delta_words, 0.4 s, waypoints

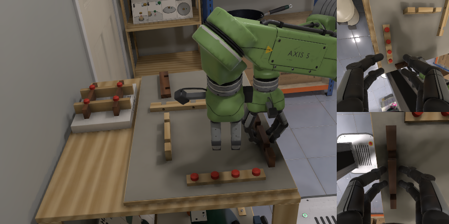R 196 561 733, 0 100 0, -100 0 -1, 24, tips 18 -20 146, 18 20 146, -18 20 146, -18 -20 146. L 74 417 570, 4 93 35, 11 -36 93, 40, tips 18 28 146, 18 -28 147, -18 -28 147, -18 27 147. Base. Camera 606, -6 53 85, 99 11 0

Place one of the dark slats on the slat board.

R right 0 close 13t500506500i500493500m500493500r500506500 L right 0 open 1t500500500i500500500m500500500r500500500 B500500500
